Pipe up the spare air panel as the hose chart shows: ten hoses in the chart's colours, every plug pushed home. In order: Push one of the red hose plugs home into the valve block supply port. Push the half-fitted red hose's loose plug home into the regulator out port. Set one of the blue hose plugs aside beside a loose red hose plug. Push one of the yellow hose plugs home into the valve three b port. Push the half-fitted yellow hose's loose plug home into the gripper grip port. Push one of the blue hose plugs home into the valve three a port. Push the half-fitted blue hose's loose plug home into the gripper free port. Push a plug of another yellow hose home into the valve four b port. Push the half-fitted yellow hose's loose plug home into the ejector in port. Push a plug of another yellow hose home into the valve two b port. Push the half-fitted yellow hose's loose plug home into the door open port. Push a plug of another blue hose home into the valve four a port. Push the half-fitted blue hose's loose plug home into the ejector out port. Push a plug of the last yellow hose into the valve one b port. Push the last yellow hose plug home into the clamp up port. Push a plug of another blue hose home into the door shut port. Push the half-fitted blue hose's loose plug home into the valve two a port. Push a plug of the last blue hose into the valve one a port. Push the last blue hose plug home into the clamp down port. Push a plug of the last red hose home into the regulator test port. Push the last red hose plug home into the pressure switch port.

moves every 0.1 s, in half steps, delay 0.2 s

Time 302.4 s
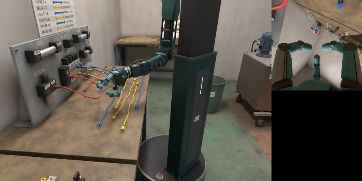C524 R462580440445517418582493443032t500476637i521512636m479512637e547562531

R489510515484522476500
R491510511484522476500
R492510510482520475500
R493508506481518473500
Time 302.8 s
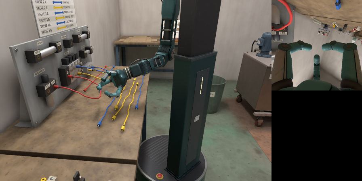C524 R459583444435518426568471433032t500476637i521512636m479512637e546562529

R494506504481518473500
R497506501483516473500
R501508498483516473500
R501510498484516472500
